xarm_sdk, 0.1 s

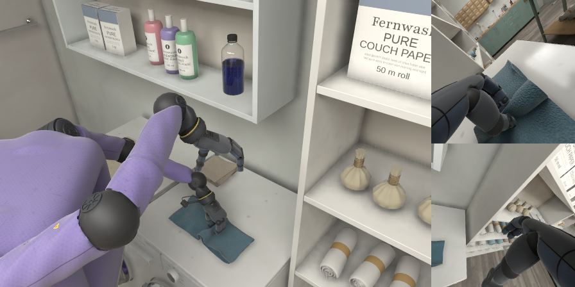R 489 73 510, 0 0 -100, 100 0 0, 83, tips 17 -11 104, 26 92 107, 7 92 107. L 470 303 21, 2 -4 -100, -69 73 -4, 6, tips 16 -15 105, 26 -37 105, 7 -37 105. Camera 478 -628 1062, 1 82 -57, 100 -4 -5
right.set_servo_cartesian([489.4, 72.8, 510.0, 180.0, 0.1, 90.0])
right.set_gripper_position(850)
right.move_thumb(16.7, -10.8, 104.2)
right.move_index(26.3, 91.8, 106.6)
right.move_middle(7.2, 91.8, 106.6)
left.set_servo_cartesian([469.6, 303.3, 20.9, -177.6, -0.8, -136.6])
left.set_gripper_position(65)
left.move_thumb(15.7, -15.1, 105.4)
left.move_index(26.3, -37.0, 105.0)
left.move_middle(7.2, -37.1, 105.0)

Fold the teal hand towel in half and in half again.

right.set_servo_cartesian([489.7, 73.1, 509.9, 180.0, 0.1, 90.0])
left.set_servo_cartesian([468.5, 303.7, 28.3, -177.5, -0.7, -136.6])
left.set_gripper_position(0)
left.move_thumb(19.7, -52.0, 92.5)
left.move_index(26.3, -20.0, 92.0)
left.move_middle(7.2, -28.2, 99.6)
